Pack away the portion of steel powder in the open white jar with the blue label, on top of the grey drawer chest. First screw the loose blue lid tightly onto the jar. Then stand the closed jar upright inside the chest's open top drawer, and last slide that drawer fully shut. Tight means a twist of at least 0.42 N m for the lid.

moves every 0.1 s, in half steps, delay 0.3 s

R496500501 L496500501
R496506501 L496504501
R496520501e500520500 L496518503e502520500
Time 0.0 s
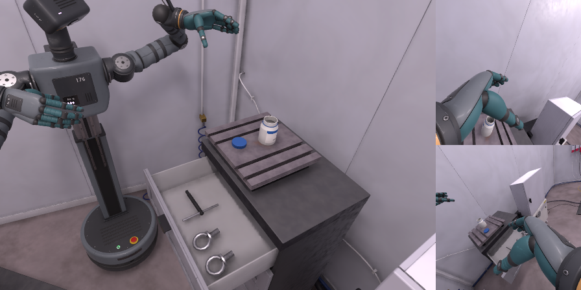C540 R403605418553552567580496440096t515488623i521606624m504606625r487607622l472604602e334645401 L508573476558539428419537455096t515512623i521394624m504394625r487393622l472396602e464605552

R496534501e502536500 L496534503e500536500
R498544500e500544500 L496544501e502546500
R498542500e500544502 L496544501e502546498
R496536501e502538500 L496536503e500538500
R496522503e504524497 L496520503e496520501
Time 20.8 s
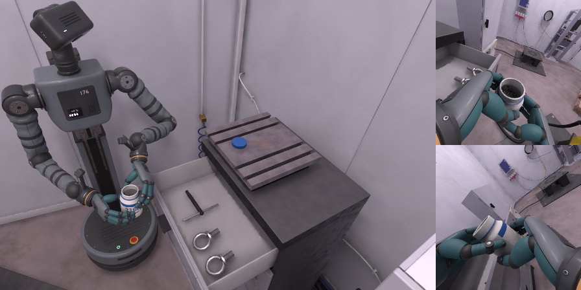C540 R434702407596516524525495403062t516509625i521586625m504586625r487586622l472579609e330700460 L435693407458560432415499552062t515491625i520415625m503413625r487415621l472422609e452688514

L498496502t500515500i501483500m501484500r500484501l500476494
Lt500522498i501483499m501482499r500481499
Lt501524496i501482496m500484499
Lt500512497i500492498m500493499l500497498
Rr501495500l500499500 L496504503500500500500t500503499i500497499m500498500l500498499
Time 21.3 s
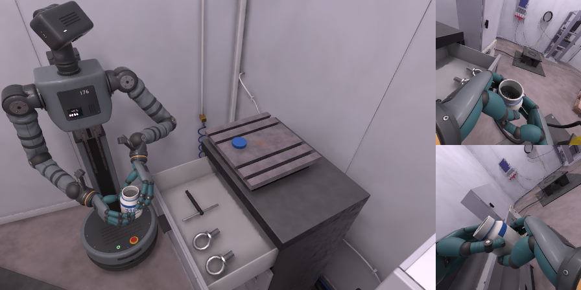C540 R434703407596517524525496403063t513509624i520586625m503587625r487587622l472579609e330700460 L435693407458559432415499552078t515497626i521405627m504404626r488403623l472403606e452688514

L496502503t500498501r500499500l500499500
hold
Ll500499500
hold
hold
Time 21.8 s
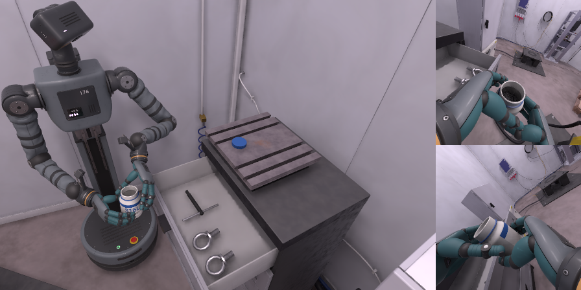C540 R434702407596516524525496403063t511509624i520586625m503587625r488588622l472579609e329700459 L435693407458560432415499552096t515513623i521394624m504393625r488393622l472396603e452688514

L502498508
L510494516
L523488530
L533484540502498500500
L541480543506494499500
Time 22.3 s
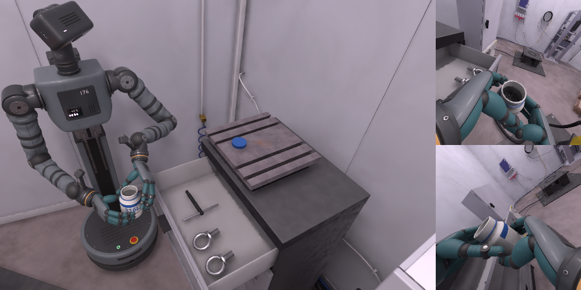C540 R434702407596516524525495403063t511509624i520586625m503587625r488588622l472579609e329700459 L436693408458560432415499552096t515512623i521394624m504393625r488393622l472397603e453687515

L546476537511488496500
L548470527515482495500e533470493
L550466516519478494500e532474469
L554462515525478493500
L555456519525478495500t500495501i500502501m500502500r500502500l500502501
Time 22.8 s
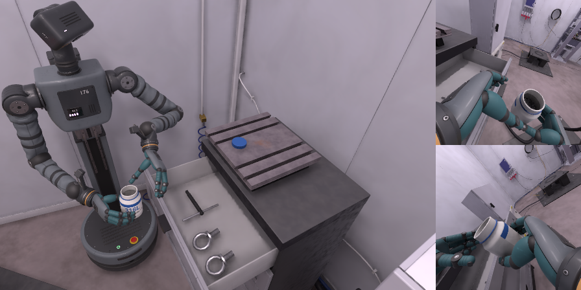C540 R434702407596516524525495403063t511509624i520586625m503587625r488588622l472579609e329700459 L447688418463564433411498546096t515512623i521394624m504393625r488393622l472397603e459680523

L557450529525478495500i500505501m500505500r500505500l500503502
L561446538527480494500m500505500l500502501
L563446548525484495500i500504501m500505500r500504500
L564446554524488495500e532442506
L563448558524492495500i500501500e537420529
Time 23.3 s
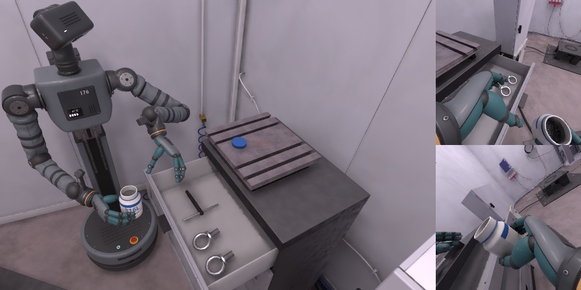C540 R434702407596516524525495403063t511509624i520586625m503587625r488588622l472579609e329700459 L464677424480580444403494526095t515507624i521398625m504396625r488397622l472400605e468672514

L564448562522494496500e532414545
L562452565520498496500e518432547
L562456565520500496500e508448547
L567462566519504494500e500456549
L569468566519508494500
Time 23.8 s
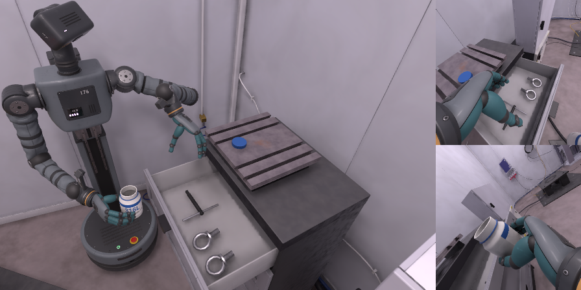C540 R434702407596516524525496403063t511508624i521586625m503587625r488588622l472579609e329700459 L483663441488591461401494515092t515507624i521400625m504400625r488399622l472400604e477653518

L571480565521512494500
L574488564521514492500
L576498560520518490500
L576510554520522488500
L570516545518522488500e485456528
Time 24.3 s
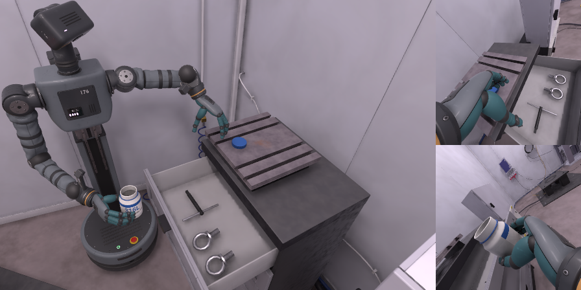C540 R434702407596516524525496403063t511508624i521586625m503587625r488588622l472579609e329699459 L503655459490598480402495521092t515507624i521400625m504400625r488399622l472400604e477640532

L558518535514520489500e493478514
L542518524510514490500e497494505
L526512517507510493500
L510508510503506495500
hold
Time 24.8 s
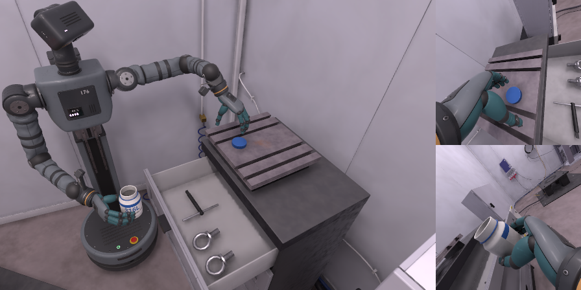C540 R434702407596516524525495403063t511508624i521586625m503587625r488588622l472579609e329700459 L523659472498600498408499539092t515507624i521400625m504400625r488399622l472400604e473627542

hold
hold
hold
hold
L495500503
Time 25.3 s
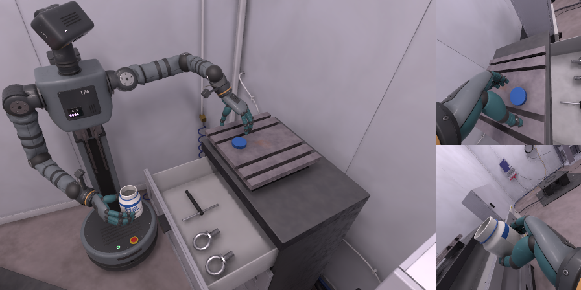C540 R434702407596516524525495403063t511508624i521586625m503587625r488588622l472579609e329700459 L526660473500600500409500542092t515507624i521400625m504400625r488399622l472400604e472625543

hold
hold
hold
hold
hold
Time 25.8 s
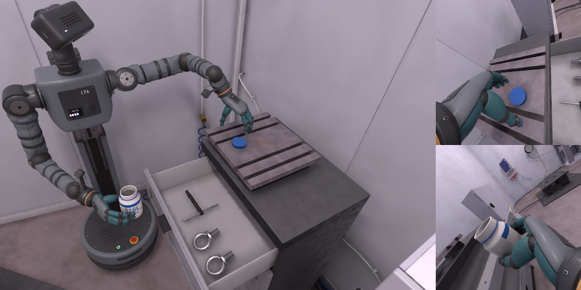C540 R434702407596516524525496403063t511508624i521586625m503587625r488588622l472579609e329700459 L526660473500600500409500542092t515507624i521400625m504400625r488399622l472400604e472625543

hold
hold
hold
hold
hold
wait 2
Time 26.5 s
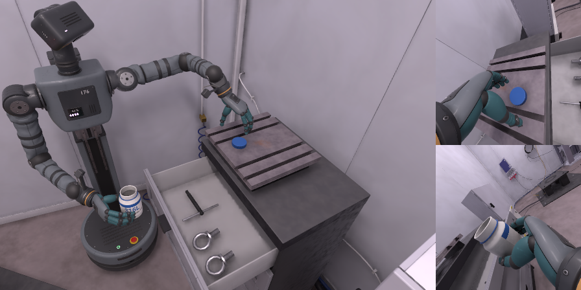C540 R434702407596516524525495403063t511508624i521586625m503587625r488588622l472579609e329700459 L526660473500600500409500542092t515507624i521400625m504400625r488399622l472400604e472625543

hold
hold
hold
hold
hold
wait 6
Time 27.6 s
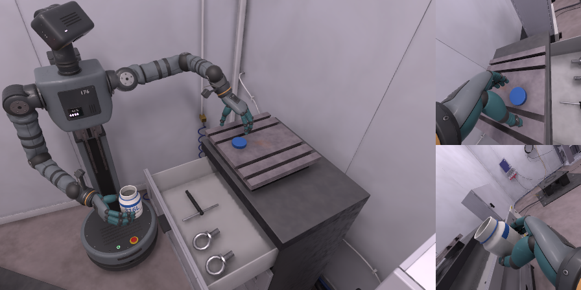C540 R434702407596516524525495403063t511508624i521586625m503587625r488588622l472579609e329700459 L526660473500600500409500542092t515507624i521400625m504400625r488399622l472400604e472625543

hold
hold
hold
hold
hold
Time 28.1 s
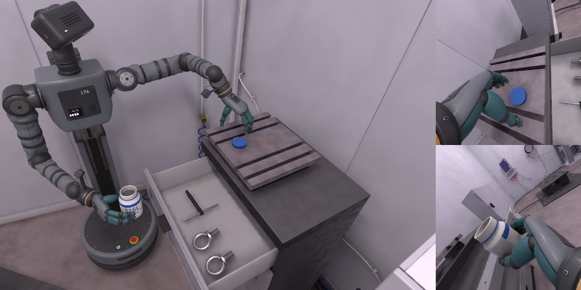C540 R434702407596516524525495403063t511508624i521586625m503587625r488588622l472579609e329700459 L526660473500600500409500542092t515507624i521400625m504400625r488399622l472400604e472625543

hold
hold
hold
hold
hold
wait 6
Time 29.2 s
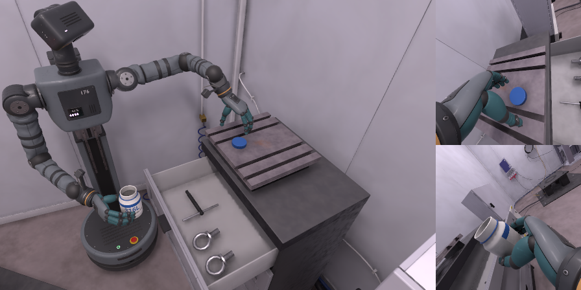C540 R434702407596516524525495403063t511508624i521586625m503587625r488588622l472579609e329700459 L526660473500600500409500542092t515507624i521400625m504400625r488399622l472400604e472625543

hold
hold
hold
hold
hold
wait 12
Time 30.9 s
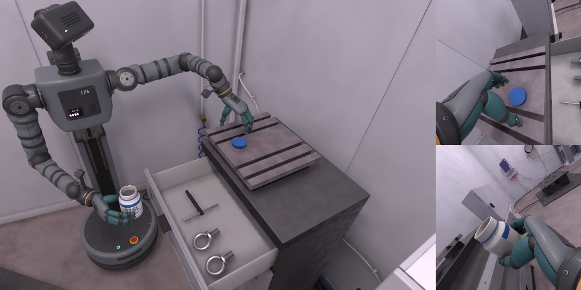C540 R434702407596516524525495403063t511508624i521586625m503587625r488588622l472579609e329700459 L526660473500600500409500542092t515507624i521400625m504400625r488399622l472400604e472625543

hold
hold
hold
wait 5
L500506502t500499500i500501500m500501500r500501500l500501501
L506516501
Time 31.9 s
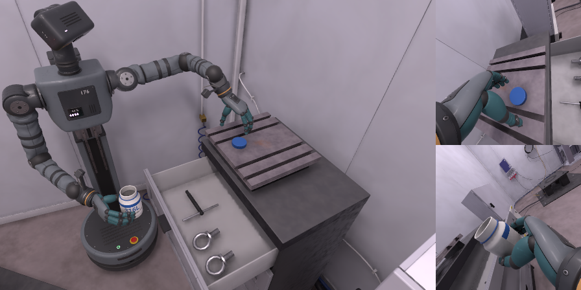C540 R434702407596516524525495403063t511508624i521586625m503587625r488588622l472579609e329700459 L526660473500600500409500542092t515507624i521400625m504400625r488399622l472400604e472625543

L512528498t500499500
L518538496
L518544498
L514546499
L508538500
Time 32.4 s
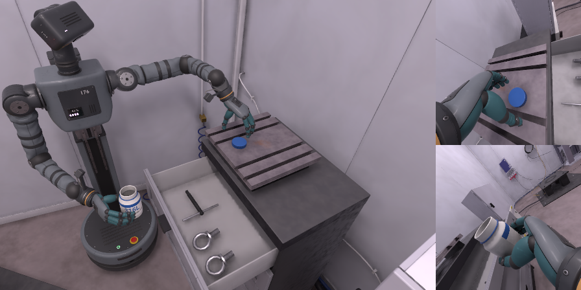C540 R434702407596516524525495403063t511508624i521586625m503587625r488588622l472579609e329700459 L529665473500600500409500542090t515506624i521401625m504401625r488400622l473402606e473628542

L502530502
R496496501 L498520502
L495510503
L495502503500498500500
hold
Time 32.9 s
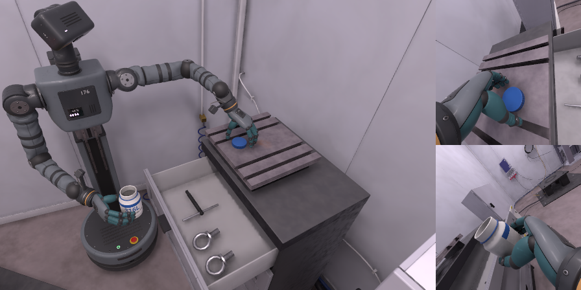C540 R434702407596516524525495403063t511508624i521586625m503587625r488588622l472579609e329700459 L533676472500600500409500542090t515506624i521401625m504401625r488400622l473402606e474632540

hold
Lt500496500i500503500m500503500r500503500l500503501
Lt500494500i500505500m500505500r500505500l500505502
Lt500494500i500505500m500505500r500505500l500505502
Lt500494500i500505500m500505500r500505500l499506501
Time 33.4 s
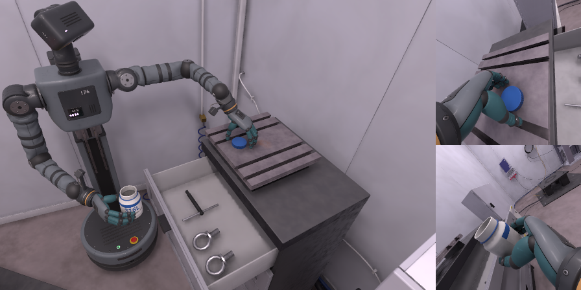C540 R435702407596516524525495403063t511508624i521586625m503587625r488588622l472579609e329700459 L533677472500600500409500542090t515506624i521401625m504401625r488400622l473402606e474632540

Lt500494500i500505500m500505500r500505500l499505501
Lt500494500i500505500m500505500r500505500l499503500
Lt500495500i500505500m500505500r500505500l499499499
Lt500495500i500505500m500505500r500505500l499497498
Lt500495500i500505500m500505500r500505500l499497498
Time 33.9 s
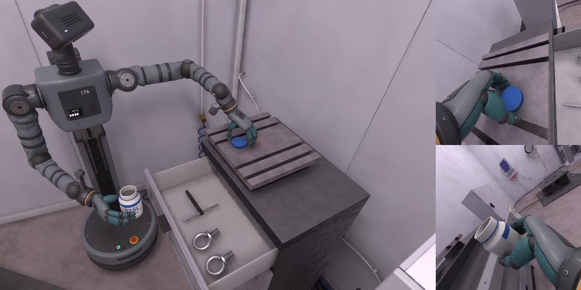C540 R435702407596516524525495403063t511508624i521586625m503587625r488588622l472579609e329700459 L533677472500600500409500542072t515496624i521410625m504409625r488408622l473416611e474632540

Lt500495500i500505500m500505500r500505500l499496498
Lt500495500i500505500m500505500r500505500l499492498
Lt499500500i500501500m500505500r500505500
Lt500501500m500505500r500505500
Lt500499500i500501500m500500499r500505500
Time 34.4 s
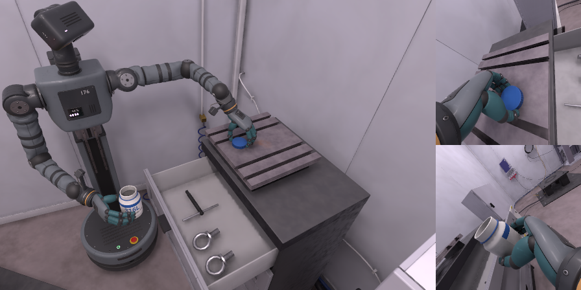C540 R435702407596516524525495403063t511508624i521586625m503587625r488588622l472579609e329700459 L533677472500600500409500542058t515489624i521416625m504417625r488416622l473417611e474632540

Lt501482498i500509499m500503499
L494492499t502466493i500517498m500507498l501501500
L489484498t503457488i499522496m500511498l501502501
L485474495t503460489m500512498
L480466494t504460488i499525495m500514497r500502500l500502501
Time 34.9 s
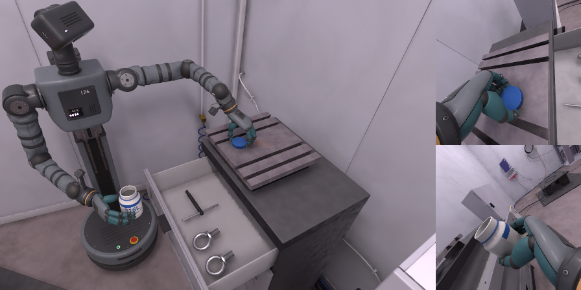C540 R435702407596516524525495403063t511508624i521586625m503587625r488588622l472579609e329700459 L533677472500600500409500541055t515488624i521418625m504419625r488423622l472410609e474632540

L478462492i500526495m501515497l499500500
L478464492
L482472493
L489482496l500501500
L492492500
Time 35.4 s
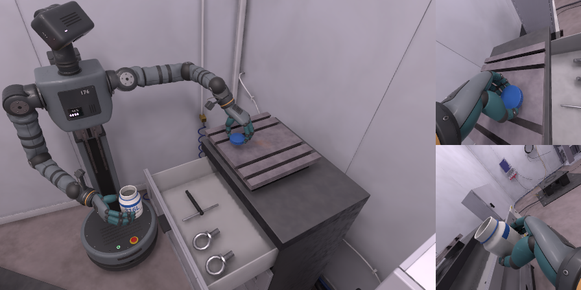C540 R435702407596516524525495403063t511508624i521586625m503587625r488588622l472579609e329700459 L529669469500600500409500541052t515485624i521417625m504419625r488425622l472412610e475634539

L495496503
hold
hold
hold
hold
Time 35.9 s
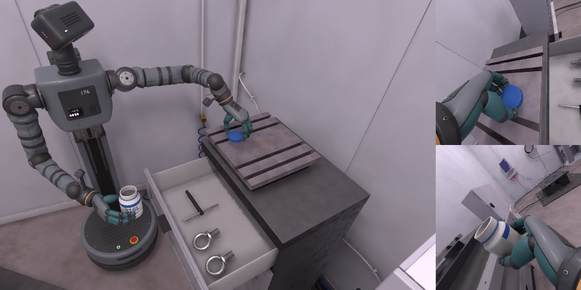C540 R435702407596516524525495403063t511508624i521586625m503587625r488588622l472579609e329700459 L527666468500600500409500542052t515485624i522417625m504419625r488425622l472413610e475636537

hold
hold
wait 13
R496496503504500499500e504500501 L484500499
R495496503506500501500e505500503 L470502494
R495496505508500500500e507500507 L448502486
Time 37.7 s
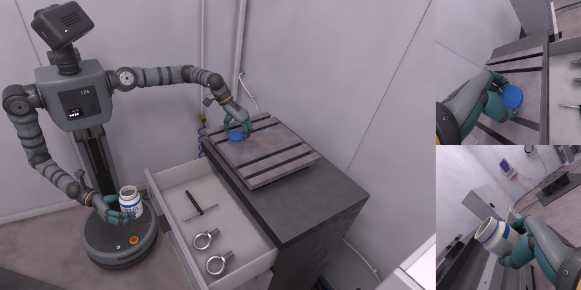C540 R435702407596516524525495403063t511508624i521586625m503587625r488588622l472579609e329700459 L527666469500600500409500542052t515485624i522417625m504419625r488425622l472413610e475636537

R495496507510500500500e508500509 L429504482
R495496507510500500500 L413506475
R495496505506500501500e505502505 L402506471
R496496503504500499500e504500499 L399506468t505460488i498526495l500501500
R498496500e504500497 L401508463
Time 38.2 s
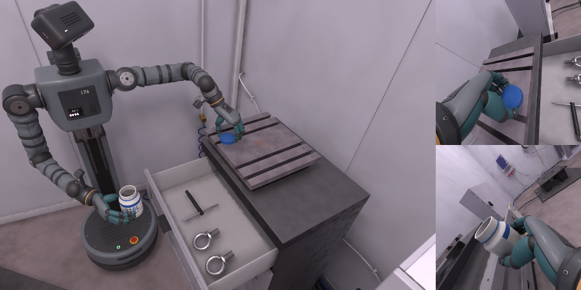C540 R434702408596515525525502403063t511509624i521586625m503587625r488588622l472579609e330700461 L517667465500600500409500542052t515485624i522417625m504419625r488425622l472413610e475633539

Re504500497 L402508459
L403506457e511550416
L404506452e510526410
L406506450e510500410
L413506446e509474412
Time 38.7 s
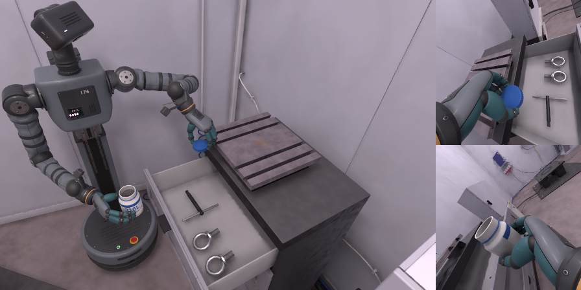C540 R434702408596514526525506403063t511509624i521586625m503587625r488588622l472579609e330700461 L491669455500600500409501541052t517485624i521417625m504419625r488425622l472414610e477646528

L422504447e505454417
L423506444e499448414
L422506438t502460487l500501500e489452406
L422506430e477462400
L423506426e463466397
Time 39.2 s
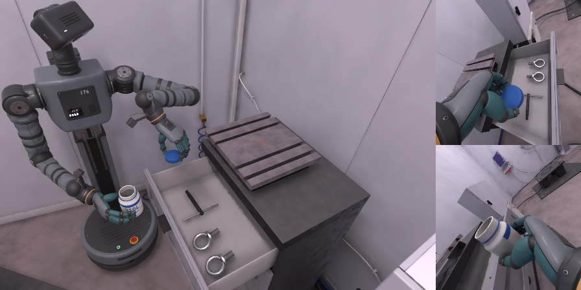C540 R434702408596514526525505403063t511509624i521586625m503587625r488588622l472579609e330700461 L467671441501600500409501542052t517485624i521417625m504419625r488425622l472414610e480644504

L426508427e458462406
L429510431e451454418
L437514440e451458432
L447516452t501461488m501514497l500501500e454468446
L463516469e464478463
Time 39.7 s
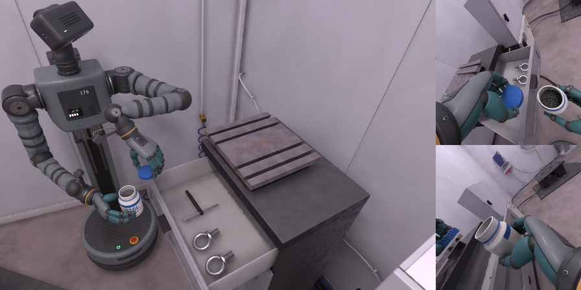C540 R434702408596514526525506403063t511509624i521586625m503587625r488588622l472579609e330700461 L446673421500600500409500541052t517485624i521417625m504419625r488425622l472415610e472632476

L476514482e479488480
L487508495
hold
hold
hold
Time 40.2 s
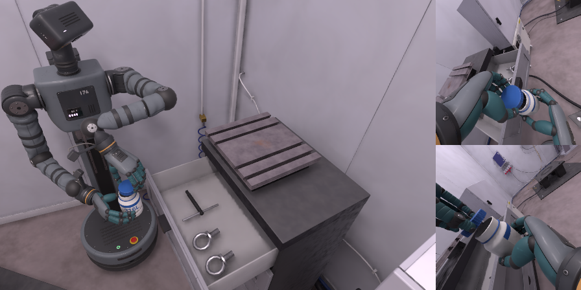C540 R434702408596514526525506403063t511509624i521585625m503587625r488588622l472579609e330700462 L434678409500600500409500541052t515485624i521417625m504419625r488425622l472416610e462624463

hold
hold
hold
L500500502
hold
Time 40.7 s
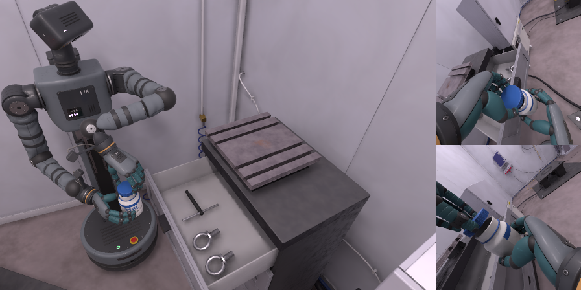C540 R434702408596514526525505403063t511509624i521585625m503587625r488588622l472579609e330700462 L434678409500600500409500542052t515485624i521417625m504419625r488425622l472416610e461624463

hold
L498498500
hold
hold
hold
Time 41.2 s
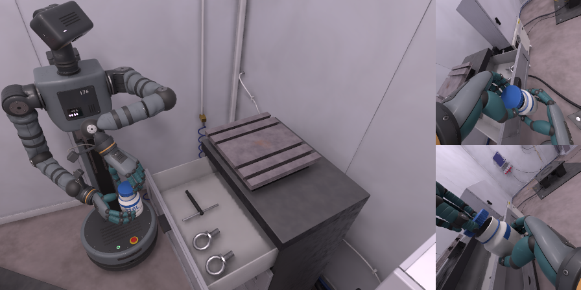C540 R434702408596514526525505403063t510509624i521585625m503587625r488588622l472579609e330700462 L434678409500600500409500542052t515485624i521417625m504419625r488425622l472416610e462624463

hold
hold
hold
hold
hold
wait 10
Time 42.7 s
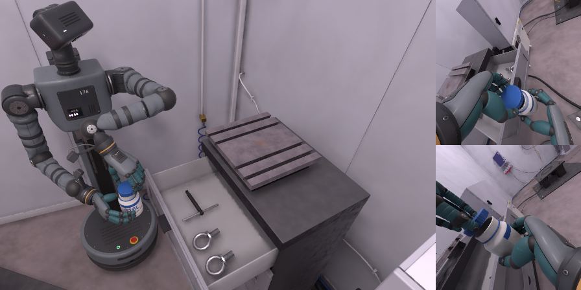C540 R434702408596514526525505403063t510509624i521585625m503587625r488588622l472579609e330700462 L434678409500600500409500542052t515485624i521417625m504419625r488425622l472416610e461624463

hold
hold
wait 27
Lt501461488l500501500
hold
hold
